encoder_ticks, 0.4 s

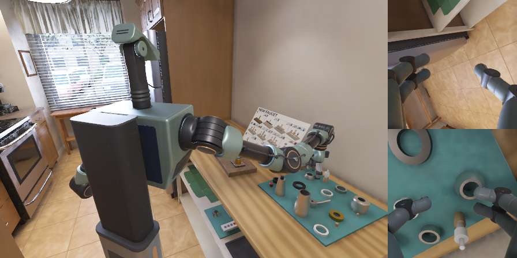R joints 43 44 50 31 -101 -37, 525 -619 913, 0 0 -100, 99 17 0, 52, tips 0 -35 132, 12 34 133, -12 34 133. L joints -22 19 121 1 -55 22, 459 326 811, 69 13 -72, -71 -8 -70, 60, tips 0 39 145, 12 -38 147, -12 -38 146. Torso joints 713. Base. Camera -434 -426 1498, 84 40 -37, 42 -91 -5
2541,2548,2613,2398,903,1627,52,0,-35,132,12,34,133,-12,34,133,1793,2262,3419,2056,1421,2294,60,0,39,145,12,-38,147,-12,-38,146,713,0,0,2048

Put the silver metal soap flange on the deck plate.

2560,2535,2583,2378,917,1618,51,0,-36,132,12,33,133,-12,33,133,1793,2261,3417,2055,1422,2293,60,0,39,145,12,-38,147,-12,-38,146,714,0,0,2048
